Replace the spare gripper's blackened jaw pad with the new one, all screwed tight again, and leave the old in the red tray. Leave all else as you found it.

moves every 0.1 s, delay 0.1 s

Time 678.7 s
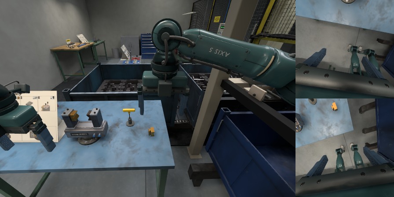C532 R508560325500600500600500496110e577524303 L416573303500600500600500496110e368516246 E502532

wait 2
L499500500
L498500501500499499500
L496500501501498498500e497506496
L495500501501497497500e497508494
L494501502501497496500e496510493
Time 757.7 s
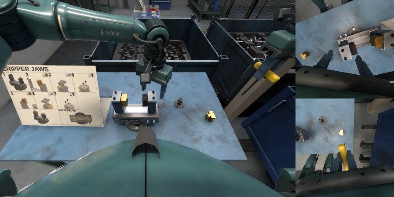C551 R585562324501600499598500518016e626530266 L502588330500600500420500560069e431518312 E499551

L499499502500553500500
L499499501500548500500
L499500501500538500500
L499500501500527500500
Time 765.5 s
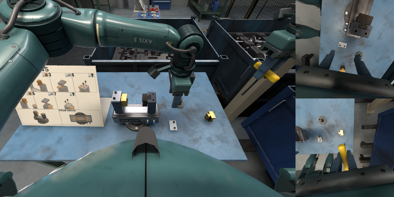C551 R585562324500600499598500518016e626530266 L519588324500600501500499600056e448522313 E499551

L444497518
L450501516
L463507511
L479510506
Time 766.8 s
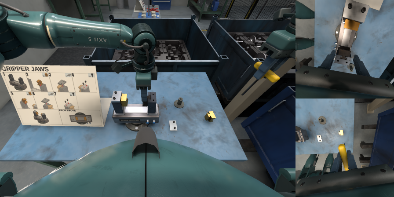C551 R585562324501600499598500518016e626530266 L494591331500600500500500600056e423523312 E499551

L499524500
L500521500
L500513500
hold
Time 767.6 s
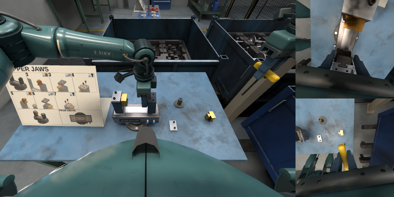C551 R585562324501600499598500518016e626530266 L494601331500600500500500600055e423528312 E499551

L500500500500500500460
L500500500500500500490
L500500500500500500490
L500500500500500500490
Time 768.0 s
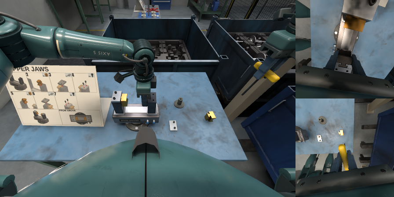C551 R585562324501600499598500518016e626530266 L494601331500600500500500600040e423528312 E499551

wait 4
L500486500
L499473500
L499466500
L500465500
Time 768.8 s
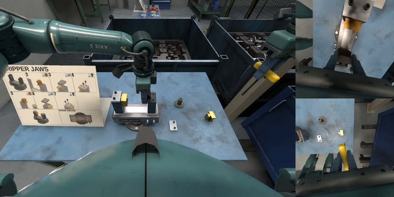C551 R585562324501600499598500518016e626530266 L493594331501600500500500600040e422526312 E499551

L500465501
L500468502e500482496
L500479501
L500491499
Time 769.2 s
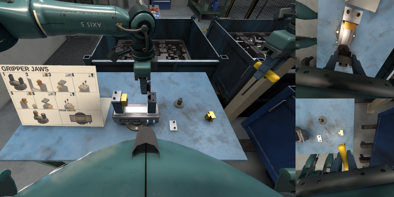C551 R585562324501600499598500518016e626530266 L493580332500600500500500600040e422519310 E499551

L500498499
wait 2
B499500499
B497503495
B495507490
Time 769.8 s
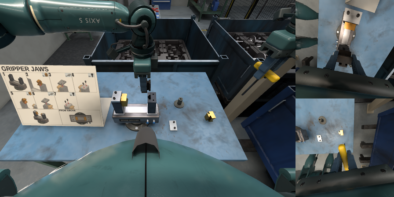C551 R585562324501600499598500518016e626530265 L493579331500600500500500600040e422517310 E499551

R499499499501501500500 B493510485
B490513481
R501500500500500500500 B487517476
B485521471
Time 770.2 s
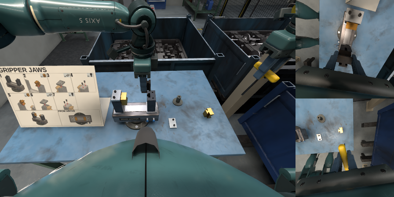C551 R585562324500600500598500518016e626530263 L493579331500600500500500600040e421517310 E499551

R499499499 B483524466
B481526462
B479529459
B478531456
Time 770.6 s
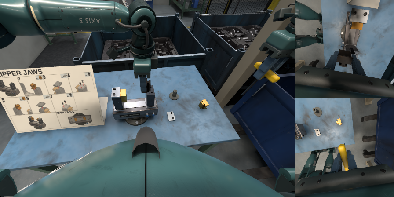C551 R585562324500600500598500518016e626530265 L493579331500600500500500600040e422517310 E499551

B476534452
B475536449
B474537447
B473538445
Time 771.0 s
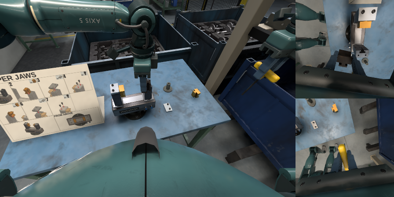C551 R585562324500600500598500518016e626530265 L493579331500600500500500600040e421517310 E499551

B472540443
B472541443
B472541442
B472541442
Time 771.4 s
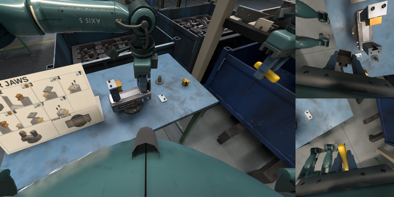C551 R585562324500600500598500518016e626530265 L493579331500600500500500600040e421517310 E499551

B472541442
B472540443
B472539444
B473538446
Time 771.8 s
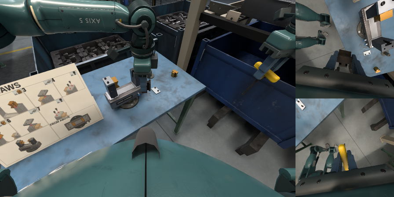C551 R585561324500600500598500518016e626530265 L493579331500600500500500600040e422517310 E499551

B474537448
B476535451
B477532454
B479530457
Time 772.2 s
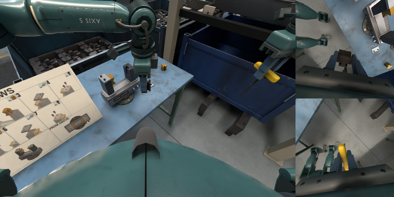C551 R585561324500600500598500518016e626530262 L493579331500600500500500600040e422517310 E499551

B480528460
B482525464
B484522469
B486518473
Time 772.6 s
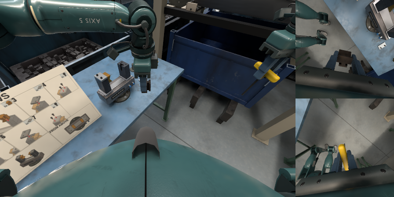C551 R585561324501600500598500518016e627530266 L493579331500600500500500600040e422517310 E499551

B489515478
B491512483
B494509488
B496505492
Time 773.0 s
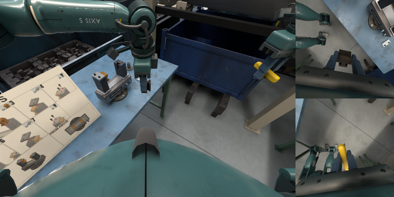C551 R585561324500600500598500518016e626530266 L493579331500600500500500600040e422517310 E499551

hold
hold
B499501499
B498502497
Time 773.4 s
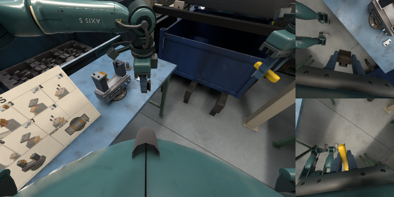C551 R585562324500600500598500518016e626530265 L493579331500600500500500600040e421517310 E499551

B498503496
B498504495
B497504494
B496505493
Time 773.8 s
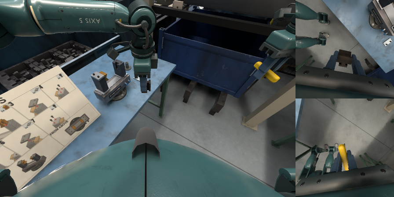C551 R585562324500600500598500518016e626530265 L493579331500600500500500600040e421517310 E499551

B495506492
B495506491
B495506490
B495507490
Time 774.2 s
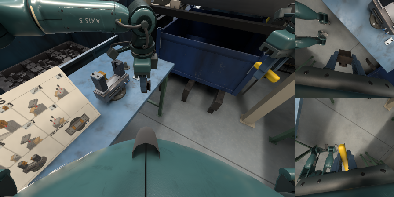C551 R585561324501600500598500518016e626530265 L493579331500600500500500600040e422517310 E499551

B495508489
B494508489
B494508488
B494508488
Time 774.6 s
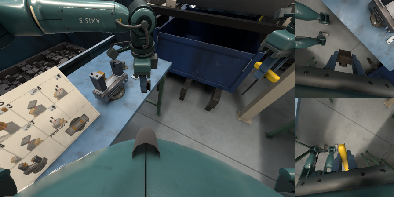C551 R585561324501600500598500518016e627530265 L493579331500600500500500600040e422517310 E499551

B494508487
B493508487
B493509487
B493509488
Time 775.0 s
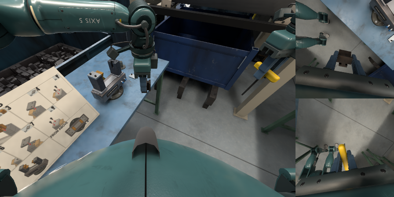C551 R585562324500600500598500518016e626530265 L493579331500600500500500600040e422517310 E499551

B494509488
B494508488
B494508488
B494508488
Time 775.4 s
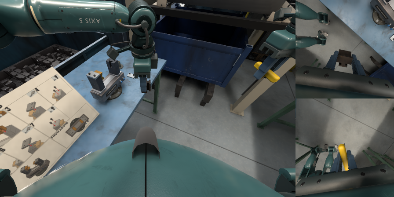C551 R585562324501600500598500518016e626530264 L493579331500600500500500600040e422517310 E499551

B494508489
B494507490
B495507490
B495506491
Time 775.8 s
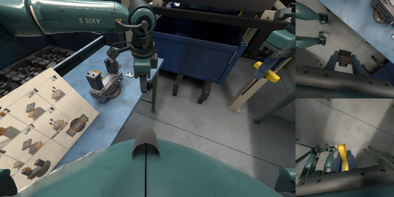C551 R585561324501600500598500518016e626530265 L493579331500600500500500600040e422517310 E499551

B496506492
B496505493
B497504493
B497503494
